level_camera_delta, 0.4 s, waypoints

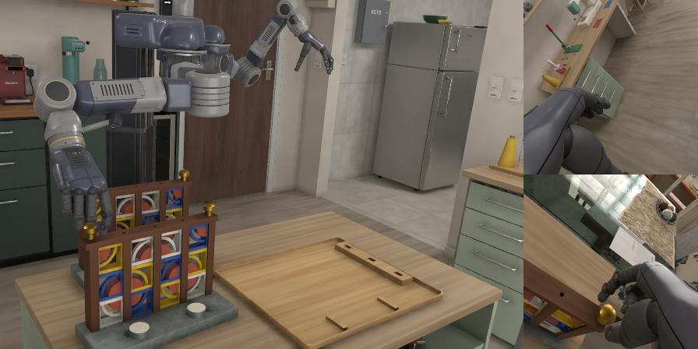R -277 372 861, 0 100 0, 64 -1 -77, 10, tips 1 29 125, 29 66 125, 7 44 73, -9 40 65, -21 39 59. L 200 159 1933, 0 100 0, -100 0 9, 96, tips 15 12 123, 21 -106 124, 4 -106 125, -13 -107 122, -28 -104 102. Base. Camera 604, 2 28 96, 100 -7 0

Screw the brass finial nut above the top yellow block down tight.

R500500500500500500490t509513500i496485497m500501501r500500501l500500501 L500500500 B500500500
